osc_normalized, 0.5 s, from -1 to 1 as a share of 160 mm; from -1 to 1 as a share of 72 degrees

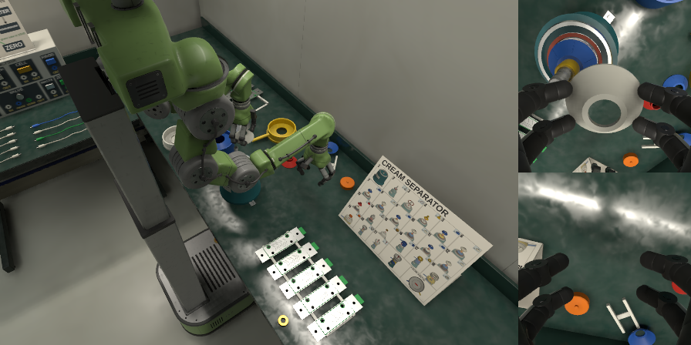R 457 -215 942, 0 0 -100, -26 96 0, 64, tips 19 -40 141, 18 40 141, -18 39 141, -18 -40 141. L 303 21 1047, 0 0 -100, 80 59 0, 56, tips 18 36 136, 18 -36 137, -18 -36 137, -18 36 137. Base. Camera -136 -773 1919, 34 54 -77, 83 -55 -2

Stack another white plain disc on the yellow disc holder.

[0.000, 0.000, 0.000, 0.000, 0.000, 0.000, -0.01, 0.000, 0.000, 0.000, 0.000, 0.000, 0.000, 0.000, 0.000, 0.000, 0.000, 0.000, 0.000, -0.211, -0.082, 0.011, 0.002, 0.002, -0.008, 0.34, 0.000, 0.000, 0.000, 0.000, 0.003, -0.008, 0.000, 0.000, 0.000, 0.000, -0.007, 0.001, 0.000, 0.000, 0.000]
